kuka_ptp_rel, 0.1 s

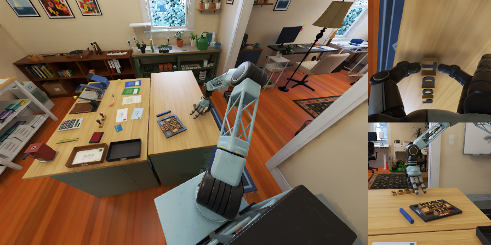R joints 52 58 32 82 -32 51 -104, 717 -405 21, -1 5 -100, -5 100 5, 38, tips 0 -32 158, 30 122 160, 0 29 160, -30 124 158. Torso joints 556. Camera 11 167 846, 60 -31 -74, -45 -89 0

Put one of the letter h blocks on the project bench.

PTP_REL {A1 0.06, A2 -0.26, A3 0.09, A4 0.04, A5 0.12, A6 0.21, A7 -0.06}
GRIP(38.3)
SET_index({index_x 0.0, index_y -1.1, index_z 1.0})
